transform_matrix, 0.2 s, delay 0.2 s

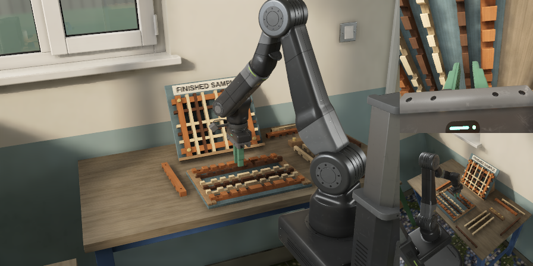R 441 140 848, 0 -1 -100, 100 0 0, 22. Base. Camera -788 621 1481, 90 -25 -36, -29 -95 -6
matrix: -0.002 1.000 -0.001 0.441 1.000 0.002 -0.005 0.140 -0.005 -0.001 -1.000 0.848; gripper: 0.022
base: 0.000 0.000 0.000

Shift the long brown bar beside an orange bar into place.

matrix: -0.002 1.000 -0.001 0.441 1.000 0.002 -0.005 0.141 -0.005 -0.001 -1.000 0.831
